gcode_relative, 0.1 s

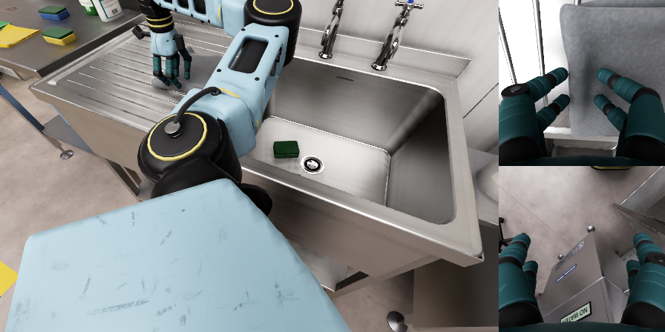R 418 -242 1033, 0 0 -100, 0 100 0, 112, tips 19 -66 131, 19 66 131, -19 66 131, -19 -66 131. L 81 695 935, 0 0 -100, 64 77 0, 31, tips 18 24 131, 19 -23 131, -19 -23 131, -19 23 131. Camera 78 71 1301, 20 56 -80, 94 -34 0

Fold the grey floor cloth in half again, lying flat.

T2 G91 G1 X4.7 Y3.6 Z13.6 A1.3 B1.4 C-0.2 S30.8
